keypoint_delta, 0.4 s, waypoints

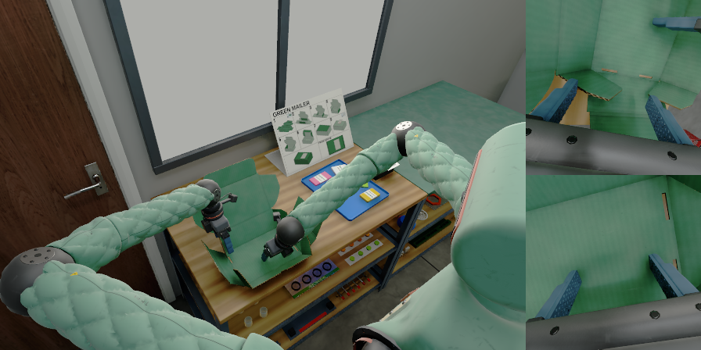R 44 1005 714, -19 94 29, 85 0 53, 90. L -135 921 697, 19 97 -14, 51 -22 -83, 91. Base. Camera 1022, 0 66 75, 100 0 0

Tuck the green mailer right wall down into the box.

R500506501501500498501500498 L529506465500499501505499493 B500500500
